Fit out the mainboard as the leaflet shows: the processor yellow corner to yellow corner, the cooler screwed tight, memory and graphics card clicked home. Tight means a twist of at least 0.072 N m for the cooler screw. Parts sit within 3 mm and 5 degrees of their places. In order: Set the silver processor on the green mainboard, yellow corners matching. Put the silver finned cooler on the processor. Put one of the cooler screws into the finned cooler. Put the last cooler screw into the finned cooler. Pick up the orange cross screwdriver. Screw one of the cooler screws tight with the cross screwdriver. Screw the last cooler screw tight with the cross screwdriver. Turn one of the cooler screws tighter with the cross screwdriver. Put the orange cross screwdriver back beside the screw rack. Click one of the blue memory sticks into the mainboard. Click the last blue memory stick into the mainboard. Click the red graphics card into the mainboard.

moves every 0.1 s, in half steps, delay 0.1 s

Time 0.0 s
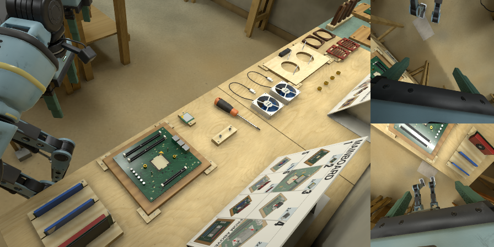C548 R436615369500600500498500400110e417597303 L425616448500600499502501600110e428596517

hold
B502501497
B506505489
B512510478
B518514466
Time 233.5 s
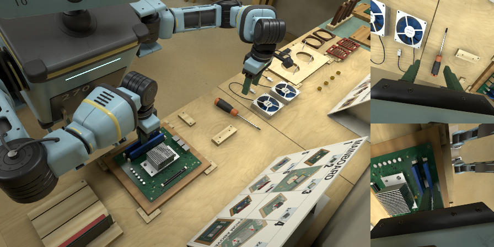C548 R478667378500600501432500573006e431614317 L566649427500600501435500424059e550618499

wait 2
R500494500498500501515
R500494500498500501507
hold
R499502498500500500500
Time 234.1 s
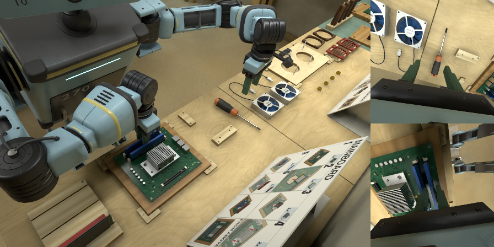C548 R478666378500600500432500573019e432613317 L566649427500600501435500424059e550618499

hold
hold
hold
R500498500
R500494500
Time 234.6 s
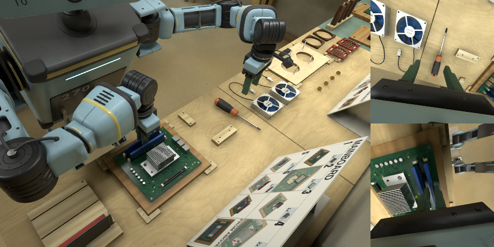C548 R478667378500600500432500573013e431613317 L566649427500600501435500424059e550618499

R500480500
R498466497500500500506
R494456484
R488456472
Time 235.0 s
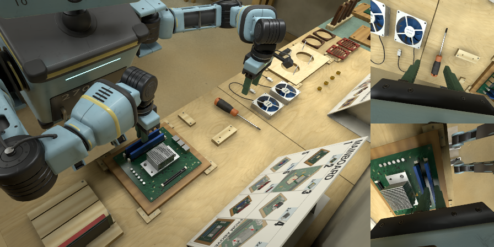C548 R478663378500600500432500573014e431611317 L566649427500600501435500424059e550618499

R483462449
R479470428500500500503
R475482416e430492460
R471492409500500500503 Le500500500
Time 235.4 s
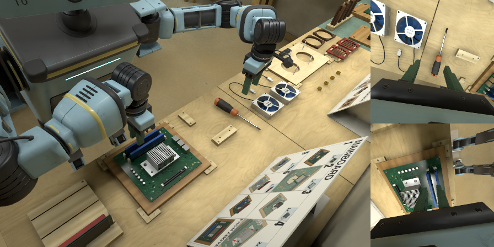C548 R475654367500600500432500573022e422608311 L566649427500600501435500424059e550618499

R469496406
R466500405499500503503
R467496407
R468502408500502500500e425504478
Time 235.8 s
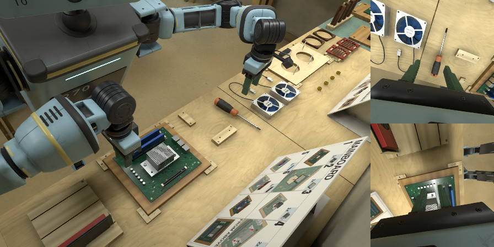C548 R468653347500600500432500573028e406609303 L566649427500600501435500424059e550618499

R467502407 Le500500500
R466502405500500500505e429508487
R469500406
R467514411
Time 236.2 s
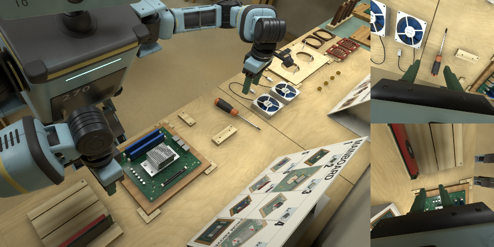C548 R461652327501600500432500574033e390609299 L566648427500600500435500424059e550618499

R473508420
R476516432
R484522451
R491528468498500501504
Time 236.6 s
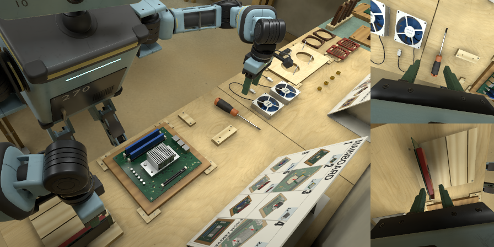C548 R455655310500600501432499574033e379613298 L566649427500600501435500424059e550618498

R496530483
R498530494
R500530500499502498497
R499532503
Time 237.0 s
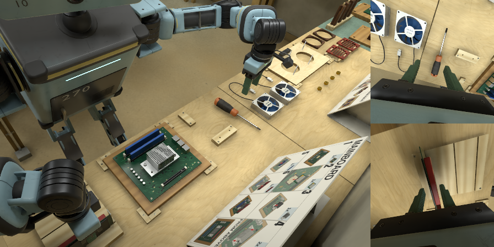C548 R453661306500600500432500574037e377616298 L566649427500600501435500424059e550618498

R499530503500500500500
R499526503
R500516500
R500508500
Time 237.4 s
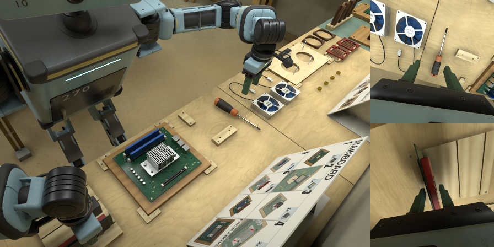C548 R453668306500600500433500574034e377619298 L566649427500600501435500424059e550618498

hold
hold
hold
hold
R501500502500500500466
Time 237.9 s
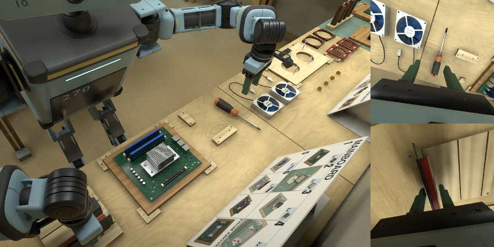C548 R453669306500600500433500574034e377620298 L566649427500600501435500424059e550618498

hold
hold
R500500500
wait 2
R500498500
R500496500
R500492500
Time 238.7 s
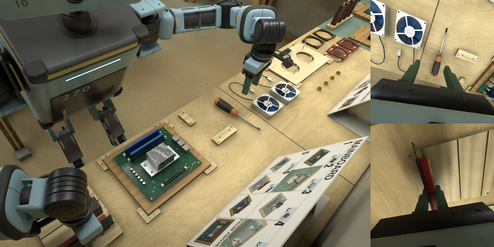C548 R453669306500600500433500574018e377620298 L566649427500600501435500424059e550618498

R499488503
R502480506e503484501
R504472507
R511466512
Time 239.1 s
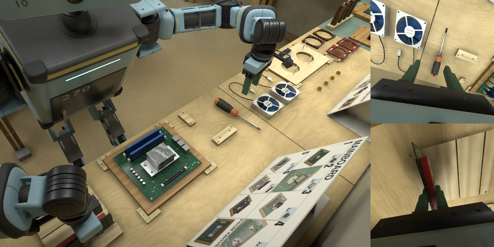C548 R453667307500600500433500574018e377618298 L566649427500600501435500424059e550618498

R517464518
R529464526
R539472534
R548488540
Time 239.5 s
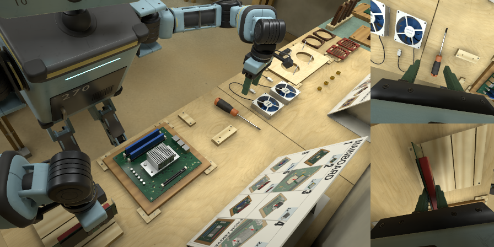C548 R457659310500600500433500574018e382615299 L566649427500600501435501424059e550618499

R553498544
R558500548
R559498549e567490513
R559498552
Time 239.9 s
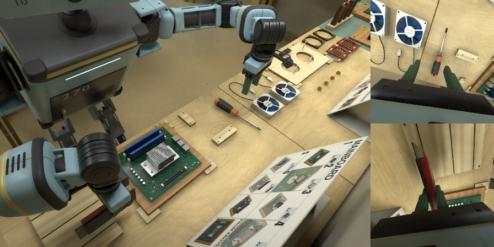C548 R468658320500600500433500574018e395614300 L566649427500600501435501424059e550618499

R557498553
R557496553
R558496551
R556496549
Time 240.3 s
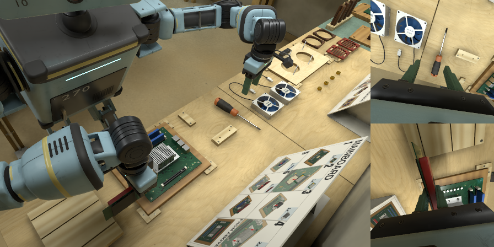C548 R481658331500600500433500574018e409612304 L566649427500600501435501424059e550618498

R556496552
R554498553
R550498551
R542502542
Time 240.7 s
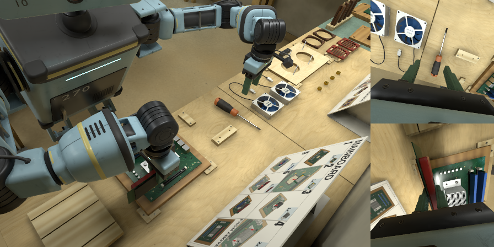C548 R493657342500600500433500574018e423612311 L566649427500600501435501424059e550618498

R534506533
R525512524
R519516518
R512516511
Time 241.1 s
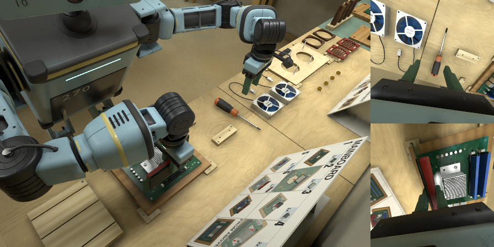C548 R501658349500600500433500574018e431612317 L566649427500600501435501424059e550618498

R508512504
R503508501
hold
hold
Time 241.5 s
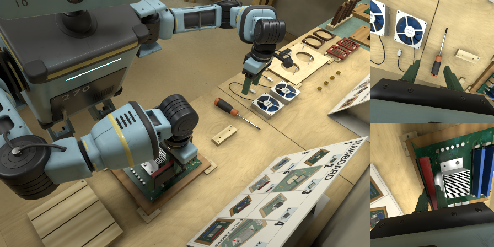C548 R503661351500600500433500574018e433614318 L566649427500600501435501424059e550618498

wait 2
R502498499
hold
R503500501
R501502502
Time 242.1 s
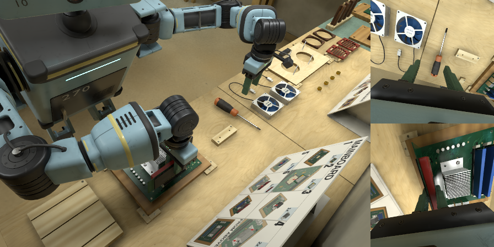C548 R503662351500600500433500574018e433614318 L566649427500600501435500424059e550618498

R500504500500498500500
R500502500
R500502500
R501502502
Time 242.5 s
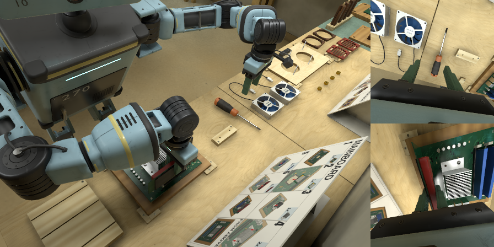C548 R503662351500600500432500573018e433614319 L566649427500600501435500424059e550618498

R501502502
hold
R500500500
R500500500
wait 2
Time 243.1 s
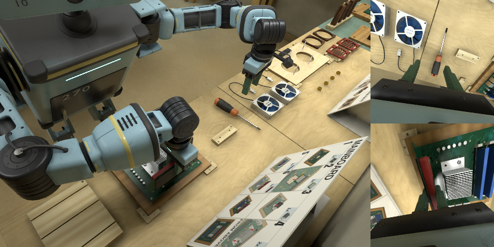C548 R503663351500600500432500573018e434614319 L566649427500600501435500424059e550618498

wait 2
R499500498
hold
R499502498
R500502500
R500502500
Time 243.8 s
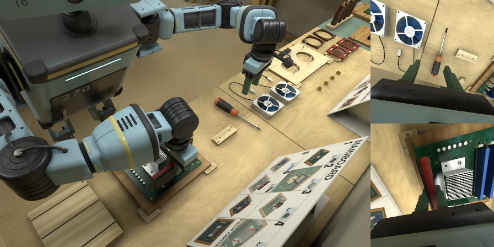C548 R503663351500600500432500573018e433615318 L566649427500600501435500424059e550618498

R500502500
hold
R499504498
hold
hold
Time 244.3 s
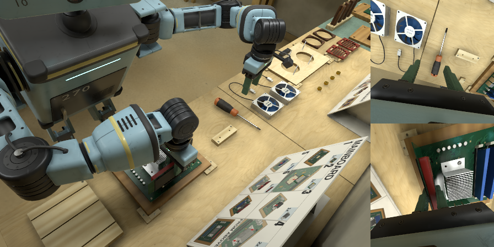C548 R503664351500600500432500573018e433615319 L566649427500600501435500424059e550618498

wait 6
R502500499
R502502499
R500502500
R500502500
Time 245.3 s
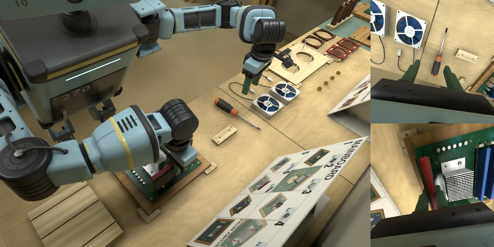C548 R503664351500600501432499574018e433615318 L566649427500600501435500424059e550618498

R500502500
R500502500
R500504500
R500506500
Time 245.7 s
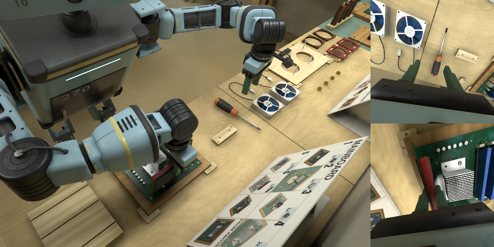C548 R503665351500600500432500573018e433615318 L566649427500600501435500424059e550618498

R500508500
hold
hold
hold
hold
R500510500
hold
hold
hold
R500512500
R500514500500502500500
R500516500
hold
R502518499
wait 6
R501516497
R501514497
R501510497
R501508497
R501506497
R501504497500500500500
R501502497
R499500498
R499496498
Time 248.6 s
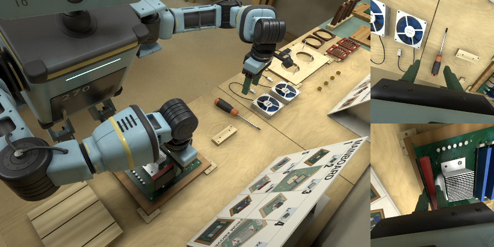C548 R503665351500600500432500573018e433615318 L566649427500600501435500424059e550618498

R499494498
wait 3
R500496500
R500498500500500500515
R498500501500500500509
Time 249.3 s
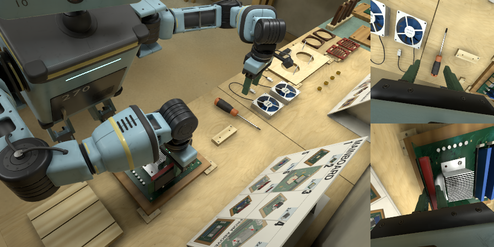C548 R503665351500600500432500574018e433615318 L566649427500600501435500424059e550618498

R498500501
hold
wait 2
R500498500
R500494500
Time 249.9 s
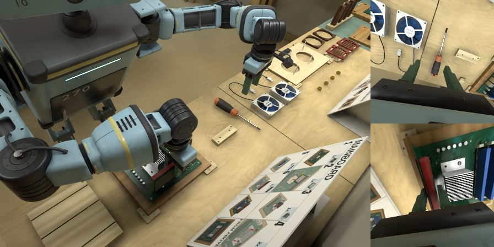C548 R503664351500600500432500574027e433615318 L566649427500600501435500424059e550618498

R500482500
R500472500
R500462500
R498458501500500500485
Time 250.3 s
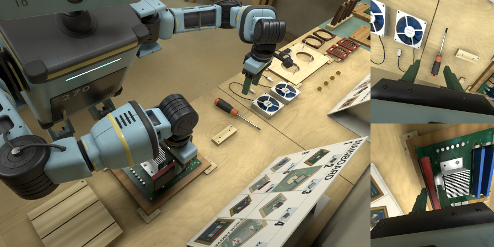C548 R503660351500600500432500574027e433613318 L566649427500600501435500424059e550618498

R492462510
R484468520
R471478532e492480496
R460488541 Le500498500
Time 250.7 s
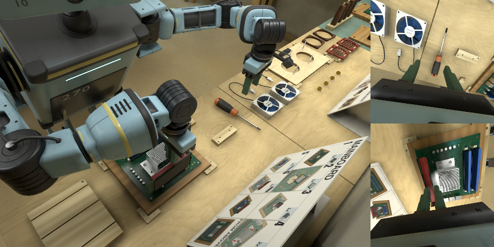C548 R500652354501600500432500574012e433609319 L566649427500600501435500424059e550618498

R454498550
R453504555
R452510554
R456506549
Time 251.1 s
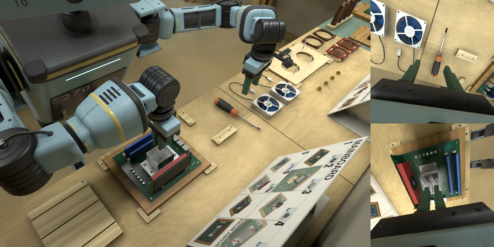C548 R491652365501600500432501574012e431607317 L566649427500600501435500424059e550618499

R462512540
R471522532
R481528522
R489530512
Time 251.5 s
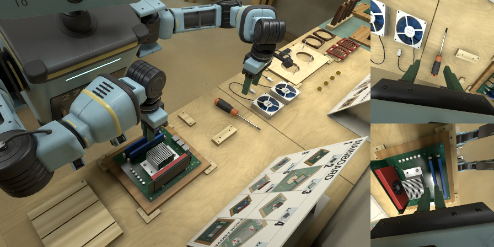C548 R483655373501600500432501574012e431608317 L566649427500600501435500424059e550618499

R494530506
R498528501
R499526498
R501522497
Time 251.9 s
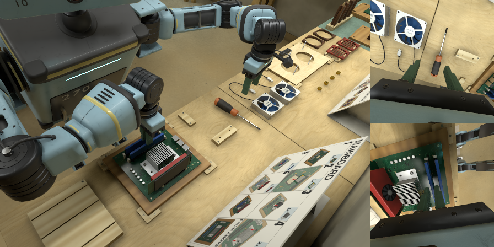C548 R482662374500600500432500574012e431611317 L566649427500600501435500424059e550618499

R502518499
R502516499
R503514501
R503512501
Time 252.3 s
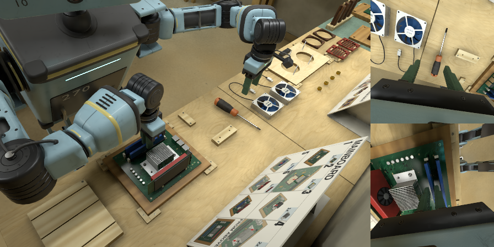C548 R482666373500600500432500574012e431614316 L566649427500600501435500424059e550618499

R500508500
hold
hold
R502500499
hold
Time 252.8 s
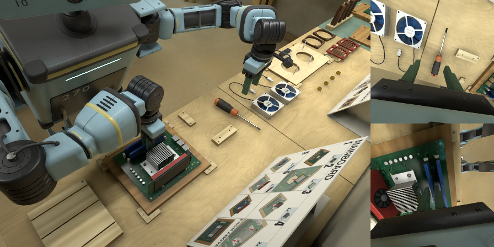C548 R482667374500600500432500574012e431615316 L566649427500600501435500424059e550618499

R500500500
hold
R498500501
R498500501
R498500501
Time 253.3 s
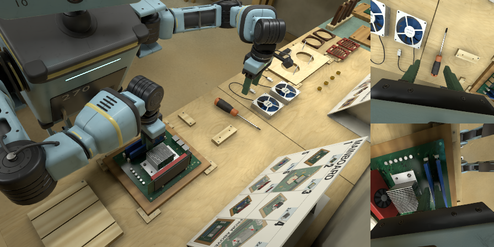C548 R482667374500600500432500574012e431615316 L566649427500600501435500424059e550618499

hold
R500500500500500500488
hold
hold
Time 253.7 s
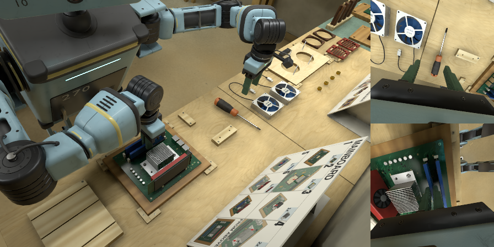C548 R482667374500600500432500574006e431615316 L566649427500600501435500424059e550618499

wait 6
R500502500
R500504500
R500506500
R498508501
R498510501
R500512500
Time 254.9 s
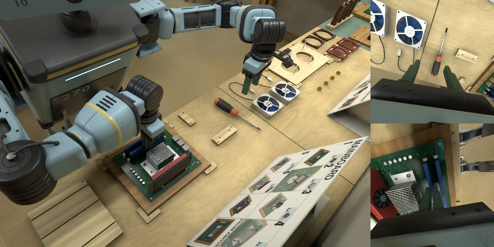C548 R482667374501600500432501574006e431615316 L566649427500600501435500424059e550618499

R500514500
R500516500
R500518500
R500520500
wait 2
R500518500
R500516500
R502514499
R502510499
R500504500
R500502500
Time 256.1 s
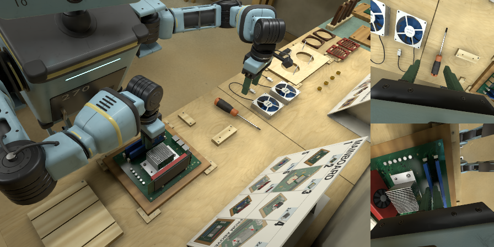C548 R482667374500600500432500574006e431615316 L566649427500600501435501424059e550618499

R500498500
R500496500
R500494500
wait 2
R500496500
R500498500500500500514
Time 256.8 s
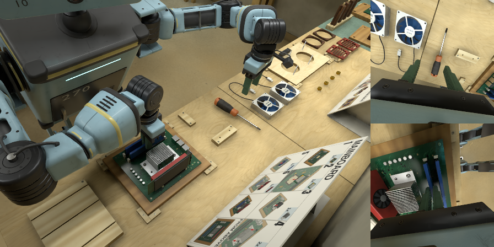C548 R482667374500600500432500574006e431615316 L566649427500600501435500424059e550618499

R500498500500500500506
hold
hold
hold
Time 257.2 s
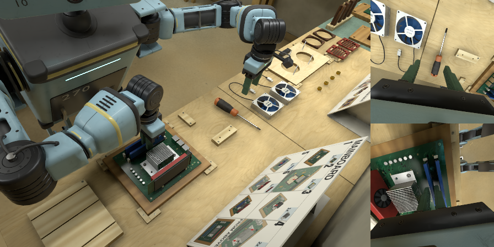C548 R482667374500600500432500574012e431615316 L566649427500600501435500424059e550618499

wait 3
R499498503
R501492502
R502488499
R502486499
R500484500
